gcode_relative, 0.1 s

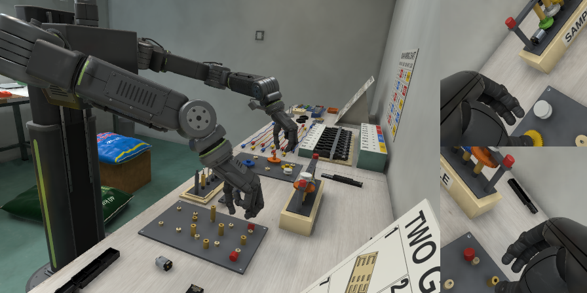R 667 -205 75, -1 0 -100, 97 23 0, 18, tips 12 24 105, 20 55 106, 5 55 105, -9 33 56, -18 33 50. L 649 208 84, 0 0 -100, -96 27 0, 20, tips 13 -23 104, 20 -55 105, 5 -56 105, -9 -33 55, -18 -33 50. Base. Camera 829 -677 377, -39 86 -33, 90 43 6

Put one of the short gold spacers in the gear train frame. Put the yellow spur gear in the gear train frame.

T1 G91 G1 X1.5 Y-0.8 Z-4.1
T2 G91 G1 X2.8 Y3.1 Z-5.3 A0.0 B0.0 C0.0 S19.7
